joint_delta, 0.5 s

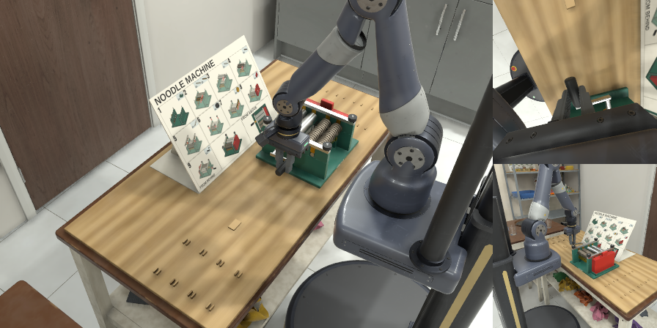R joints -6 29 120 0 32 -78, 358 31 870, 0 0 -100, 99 -10 0, 19. Torso joints 505. Base. Camera -15 927 1791, 35 -64 -69, -87 -49 1

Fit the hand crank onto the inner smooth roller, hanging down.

R501519502499480505482 B500500500
